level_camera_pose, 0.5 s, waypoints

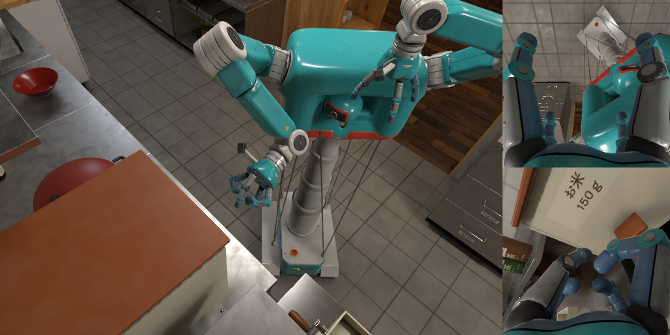R -4 704 427, -62 23 -75, 29 95 6, 6, tips 0 0 123, 20 0 91, 0 20 91, -20 0 91. L 340 530 630, 0 100 0, -100 0 2, 126, tips 0 73 123, 73 0 123, 0 -73 123, -73 0 123. Camera 1112, 3 79 61, 100 -4 0
R499676357438523425529595506006t500500500i500500500m500500500r500500500 L585633407500600500400500502126t500500500i500500500m500500500r500500500

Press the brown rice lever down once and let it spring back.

R494674362430521432515598515006t500500499
